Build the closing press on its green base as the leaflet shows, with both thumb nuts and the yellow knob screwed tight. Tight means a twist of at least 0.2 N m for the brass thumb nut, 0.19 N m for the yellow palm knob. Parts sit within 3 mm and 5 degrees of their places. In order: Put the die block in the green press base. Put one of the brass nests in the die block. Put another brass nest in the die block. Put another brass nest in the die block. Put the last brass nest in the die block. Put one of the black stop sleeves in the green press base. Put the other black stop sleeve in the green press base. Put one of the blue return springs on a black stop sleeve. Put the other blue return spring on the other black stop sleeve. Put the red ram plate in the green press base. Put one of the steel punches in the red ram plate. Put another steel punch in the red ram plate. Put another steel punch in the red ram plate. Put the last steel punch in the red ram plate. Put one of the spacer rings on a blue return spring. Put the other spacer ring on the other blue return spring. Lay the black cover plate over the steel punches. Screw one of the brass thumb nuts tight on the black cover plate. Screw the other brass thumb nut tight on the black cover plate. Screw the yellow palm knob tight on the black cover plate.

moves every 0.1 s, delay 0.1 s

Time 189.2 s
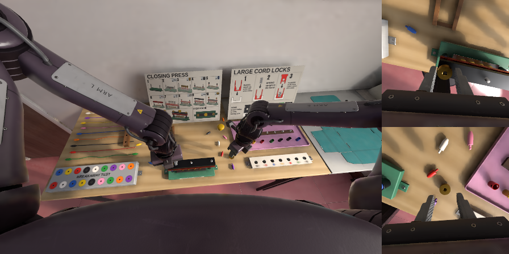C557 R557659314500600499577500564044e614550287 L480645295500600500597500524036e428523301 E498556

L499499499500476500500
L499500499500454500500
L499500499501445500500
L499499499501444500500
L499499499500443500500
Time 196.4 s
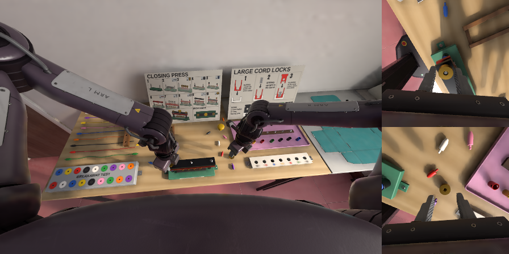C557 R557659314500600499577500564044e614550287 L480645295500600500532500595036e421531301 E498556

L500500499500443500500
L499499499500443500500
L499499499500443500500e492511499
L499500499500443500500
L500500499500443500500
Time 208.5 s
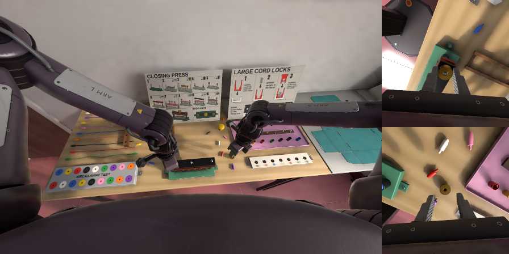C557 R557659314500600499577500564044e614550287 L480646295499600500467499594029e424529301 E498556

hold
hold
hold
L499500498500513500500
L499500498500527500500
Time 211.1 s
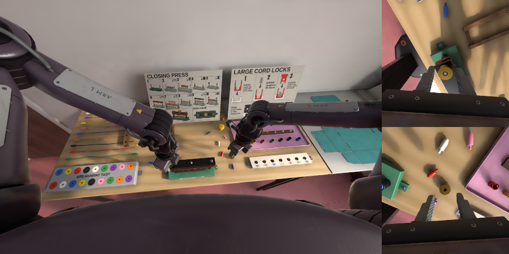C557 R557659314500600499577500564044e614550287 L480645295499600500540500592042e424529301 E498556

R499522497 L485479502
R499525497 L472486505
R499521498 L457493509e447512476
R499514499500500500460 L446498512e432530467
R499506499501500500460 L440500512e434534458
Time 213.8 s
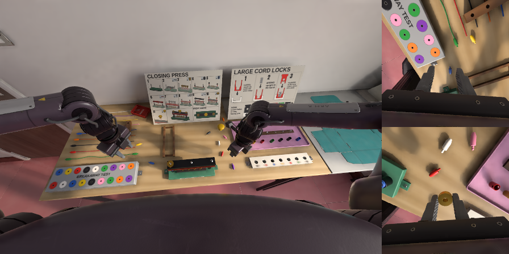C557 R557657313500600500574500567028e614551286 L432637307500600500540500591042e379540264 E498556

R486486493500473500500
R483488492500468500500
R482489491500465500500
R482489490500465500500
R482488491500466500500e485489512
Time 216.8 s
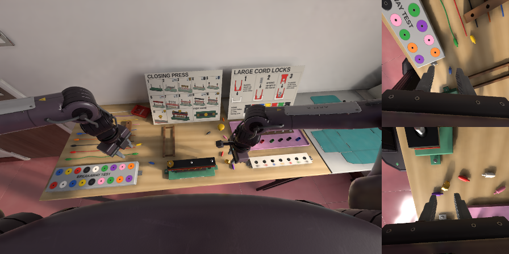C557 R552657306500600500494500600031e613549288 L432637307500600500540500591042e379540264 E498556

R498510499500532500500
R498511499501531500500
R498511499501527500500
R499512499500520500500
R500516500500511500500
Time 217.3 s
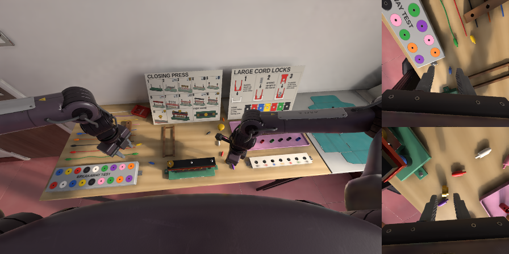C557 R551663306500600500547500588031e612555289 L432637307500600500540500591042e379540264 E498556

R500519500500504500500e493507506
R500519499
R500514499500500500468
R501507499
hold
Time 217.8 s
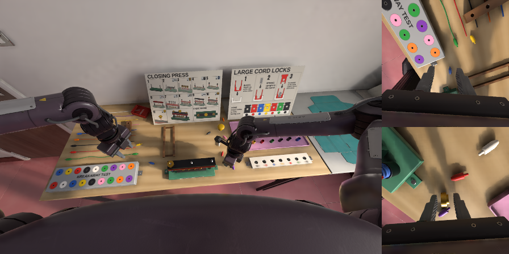C557 R551672306500600499553500585031e610559291 L432638307500600500540500591042e379540264 E498556

hold
hold
R500499499
hold
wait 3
R500491499
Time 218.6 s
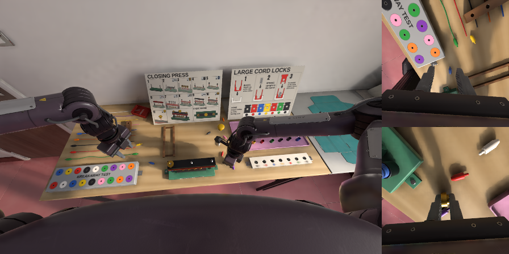C557 R551672306500600500553500585014e609560291 L432638307500600500540500591042e379540264 E498556

R501483500501498500500
R505484503501492500500
R508490506500486500500
R513495510499478500500
R517499513500472500500
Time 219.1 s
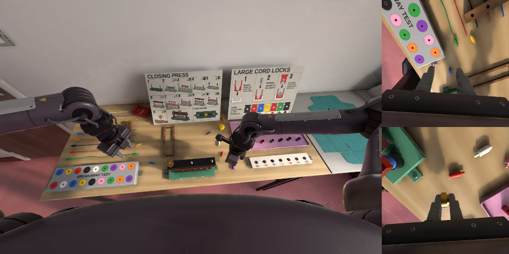C557 R552666308500600500543500590014e612556289 L432638307500600500540500591042e379540265 E498556

R515502512500475500500
R510505508500482500500
R506510504501490500500e499510499
R503513500500496500500
R501509499
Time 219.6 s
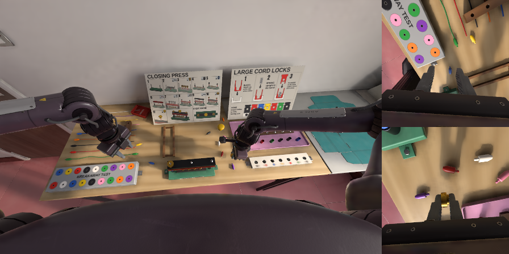C557 R559669314500600500506500600014e613556287 L432637307500600500540500591042e379540264 E498556

hold
hold
hold
hold
R500501499
R500502499
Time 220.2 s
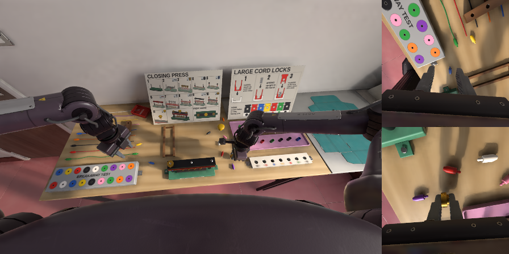C557 R559671314500600500505500600014e613557288 L432637307500600500540500591042e379540264 E498556

R501502499
R501501499500500500516
R500500499
hold
hold
hold
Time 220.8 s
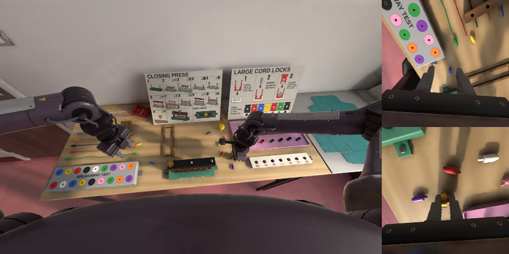C557 R559672314500600500505500600014e613558288 L432637307500600500540500591042e379540264 E498556

hold
hold
hold
hold
hold
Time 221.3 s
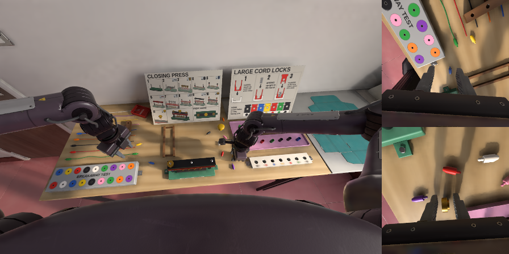C557 R559672314500600500505500600030e613558288 L432637307500600500540500591042e379540264 E498556

R501488499
R501478499
R500477499501504500500
R500482498500511500500
R500488499500521500500
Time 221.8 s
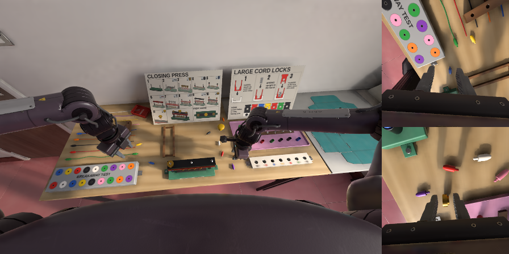C557 R559665313500600500507500600030e615555286 L432637307500600500540500591042e379540264 E498556

R500493499500530500510
R500495499500535500500
R501495499500537500500
R501494499500537500500
R500494499500537500500e500500500
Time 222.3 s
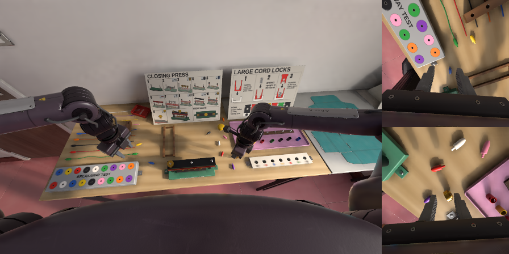C557 R559660313500600500559500581040e617555284 L432637307500600500540500591042e379540264 E498556

R500495499500537500500e499499501
R500495500500536500500
R500494499500535500500
R500494498500533499500
R500496499500526499500
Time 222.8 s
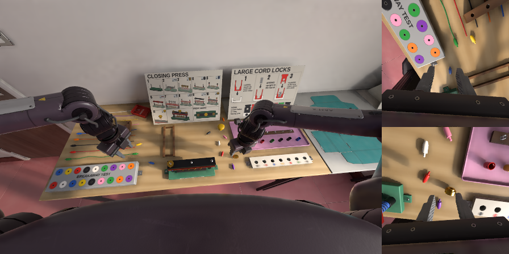C557 R559658313500600500597500524040e618556282 L432637307500600500540500591042e379540264 E498556

R500498499500517500500
R500498499500509500500
R501499499
hold
hold
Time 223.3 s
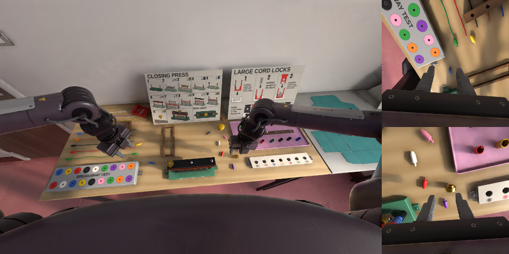C557 R559656313501600500600499495040e618556282 L432637307500600500540500591042e379540264 E498556

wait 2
R501499499507500500500
R502498499514500500500
R503498498520500499500
R503497498524500499500
R503496498524500499500
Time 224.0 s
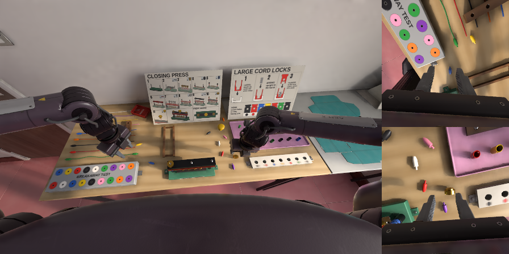C557 R560656313502598518600499496040e622557276 L432637307500600500540500591042e379540264 E498556

R503496499522500500500
R502498499519499500500
R502498499515500499500
R501498499512500500500
R501499500511500500500e504505485
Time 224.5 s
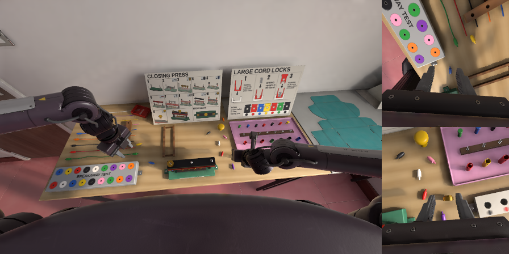C557 R561655313503586551600500496040e629559260 L432637307500600500540500591042e379540265 E498556

R502499500511500500500
R503502499510500500500e497514503
R503509500510499499500
R503518500509499499500e489527516
R501523500e490526510
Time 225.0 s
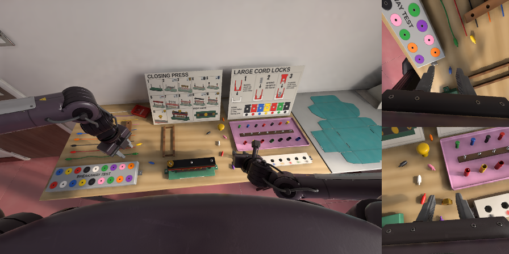C557 R562657313504574567600500495040e629565259 L432637307500600500540500591042e379540265 E498556

R500524499e491522505
R499520500e494516502
R500516499501500500500e495514500
R500513499
R499511499500500500460
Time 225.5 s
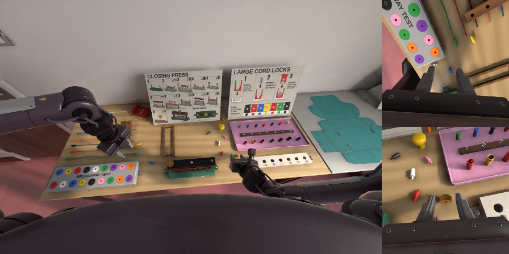C557 R562668313504571571600499495040e625575261 L432637307500600500540500591042e379540265 E498556

hold
R500501499
hold
hold
hold
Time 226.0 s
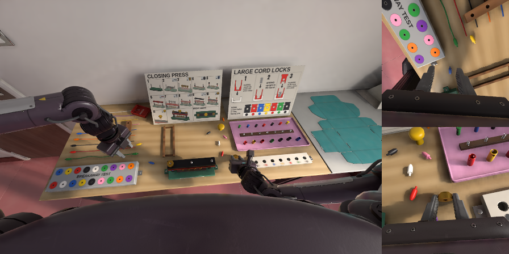C557 R562671313504571570600499495028e624577262 L432637307500600500540500591042e379540265 E498556

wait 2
R500489499
R500479499
R500474499498499500500
R499474499495498500500
R499483499492497501500
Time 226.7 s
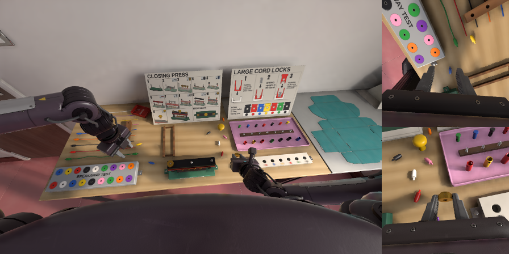C557 R562664313503572569600499496027e627573259 L432637307500600500540500591042e379540265 E498556

R498493499490496501500
R499497498488496500500
R501498497487496500500
R502499497486496500500
R501500498485496499500
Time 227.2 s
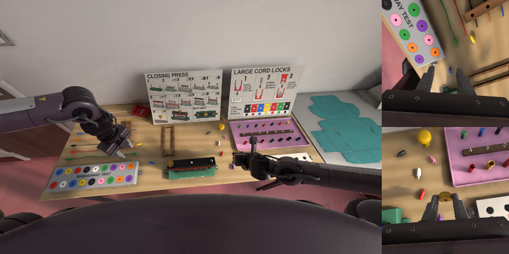C557 R562659313499584555600500503027e631562253 L432637307500600500540500591042e379540265 E498556

R501500498484495498500
R501501498482494498500
R500501499477493497500
R500500499473492496500e479504546
R500500499472491495500
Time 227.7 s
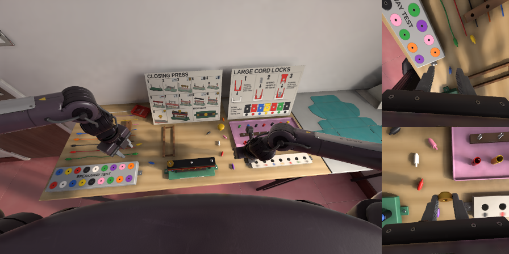C557 R562659313497597525599499514027e627563265 L432637307500600500540500591042e379540265 E498556

R499500498472491494500e467498552
R498499497472491493500e460489555
R499498498473490492500e451486555
R500499499473490491500e441486553
R500500499474491490500e432487547
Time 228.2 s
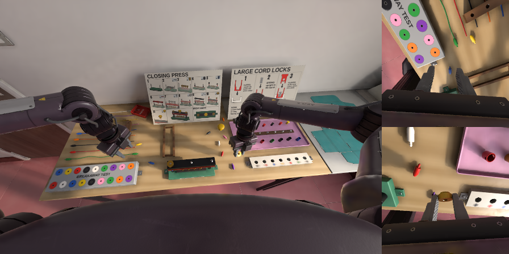C557 R563659312509596473595500531027e609560291 L432637307500600500540500591042e379540264 E498556

R500500499476491490500e421488542
R501502499479492491500
R501509500485494492500
R500516499491496495500e445516507
R500518500e464514503
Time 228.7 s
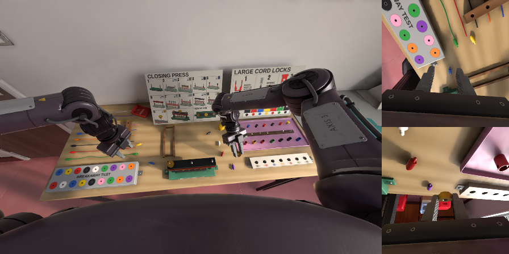C557 R563661311531573439589500545027e572558309 L432637306500600500540500591042e379540264 E498556

R501517499e481514500
R502515498500500500500e489515498
R501511498
R501505498
hold
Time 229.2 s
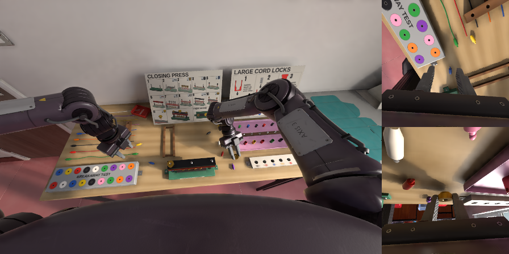C557 R563670312533571437589500546027e561564310 L432637306500600500540500591042e379540264 E498556

hold
hold
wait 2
R502499499
hold
hold
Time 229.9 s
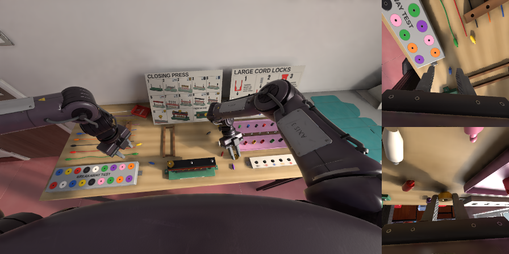C557 R563670312533571437589500546027e561564310 L432637306500600500540500591042e379540264 E498556

hold
R501500498
R501501498
R501502498
R501502499
R501501499500500500514
R501501499500500500513
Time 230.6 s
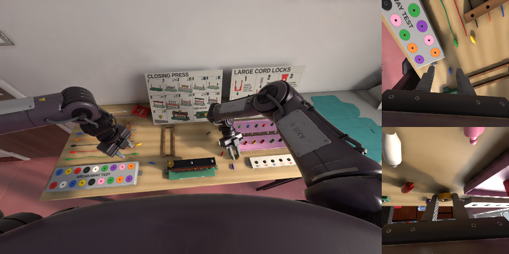C557 R563671312533571437589500546027e561565310 L432637306500600500540500591042e379540264 E498556

hold
hold
hold
R501499498
hold
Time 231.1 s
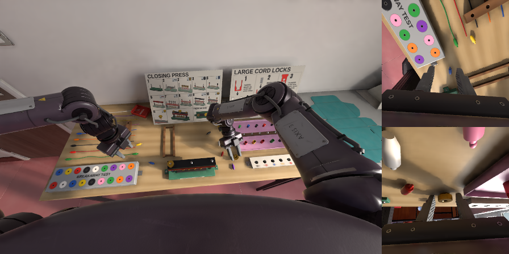C557 R563672312533570437589500546040e560566309 L432637307500600500540500591042e379540264 E498556

hold
hold
R501491499500500500504
R501481499
R501473499501500501500
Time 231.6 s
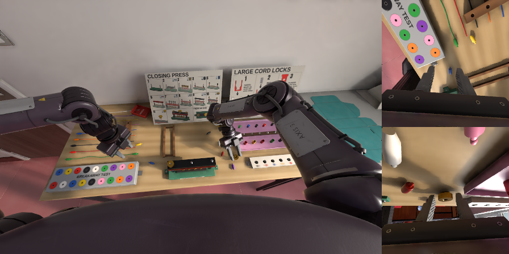C557 R563670312533570437589500546040e561565310 L432637306500600500540500591042e379540264 E498556

R501471498503500502500
R502477498507500504500
R502487498512500506500
R501495499518500509500
R500499500521500512500
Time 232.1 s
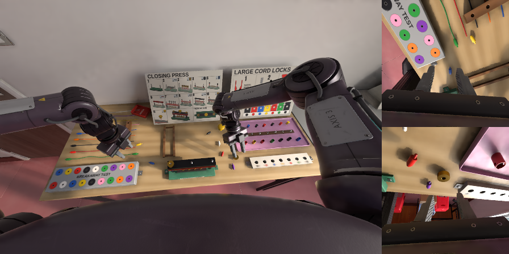C557 R564658312529579446589499547044e576550309 L432637306501600500540500591042e379540264 E498556

R499500500522500513500e556488474
R499501500523500512500e557500468
R499501500522500511500e555511463
R499500501520500511500e546515462
R500499501515500508500e534514468
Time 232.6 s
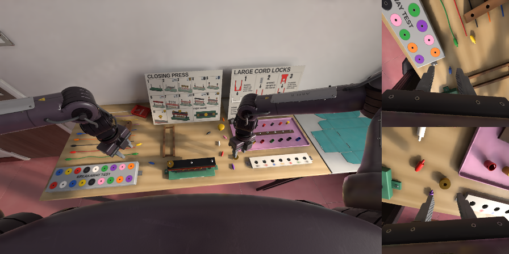C557 R563658312509598483588500547044e607546293 L432637307501600500540500591042e379540264 E498556

R501499500510501505500
R500500500505501503500
R500500499502500501500
hold
hold
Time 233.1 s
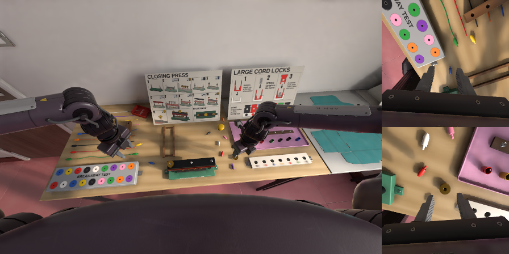C557 R563659313500600500589500546044e618550283 L432638307500600500540500591042e379540265 E498556

R500508499
R500517498
R500524498
R500526499e495520504
R500522499
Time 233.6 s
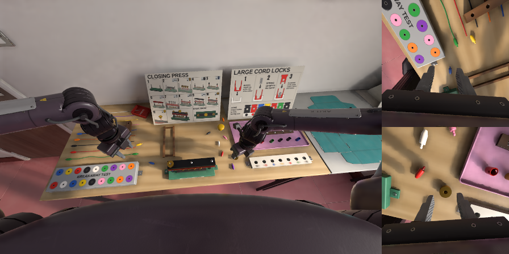C557 R563665313500600500589500546044e616553284 L432638307500600500540500591042e379540265 E498556

R501515499
R500507499
hold
hold
R501499499500500500460
